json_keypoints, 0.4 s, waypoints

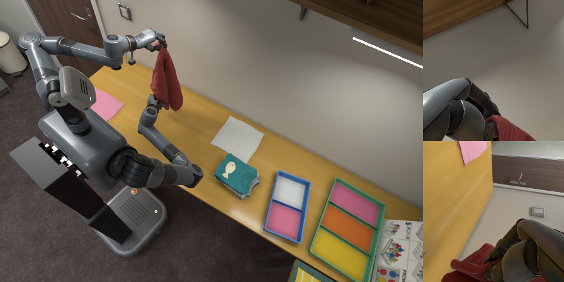R 501 96 1037, 84 -11 -53, 13 99 0, 0, tips 16 39 124, 24 51 125, 6 50 125, -13 48 121. L 563 135 1353, 64 -17 -74, -72 19 -67, 0, tips 16 -44 121, 25 -59 124, 6 -59 124, -13 -54 121. Base. Camera -64 -559 2115, 45 24 -86, 63 -77 11
{"right": {"points": [400.4, 108.6, 1100.9, 499.9, 85.9, 1037.0, 502.4, 105.8, 1037.0], "thumb": [15.7, 38.7, 124.2], "index": [23.8, 50.7, 125.0], "middle": [5.6, 49.9, 125.3], "ring": [-12.6, 47.5, 121.1]}, "left": {"points": [486.1, 155.6, 1442.5, 556.3, 136.9, 1346.4, 570.7, 133.1, 1359.8], "thumb": [15.8, -44.4, 120.6], "index": [24.6, -59.4, 124.1], "middle": [5.6, -58.8, 123.9], "ring": [-13.2, -54.0, 120.9]}, "base": [0.0, 0.0, 0.000]}

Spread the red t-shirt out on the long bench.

{"right": {"points": [398.7, 108.0, 1101.6, 498.4, 85.4, 1037.9, 500.9, 105.2, 1037.9], "thumb": [22.9, 78.9, 102.3], "index": [21.8, 25.8, 112.0], "middle": [5.6, 37.6, 118.6], "ring": [-13.0, 47.9, 120.9]}, "left": {"points": [483.8, 154.8, 1443.5, 554.2, 136.2, 1347.6, 568.5, 132.3, 1360.9], "thumb": [21.9, -72.1, 104.9], "index": [22.6, -39.8, 115.6], "middle": [5.6, -49.7, 119.5], "ring": [-13.3, -53.9, 120.9]}}
